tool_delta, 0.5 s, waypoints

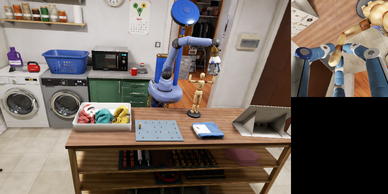R 622 440 1433, 19 98 -7, -47 15 87, 18, tips 0 -18 146, 14 8 146, -14 8 146. Base. Camera 860, 3 44 90, 100 -7 0

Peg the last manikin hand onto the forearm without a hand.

R500501499500500500515t500495501i508504500m494504501 B500500500
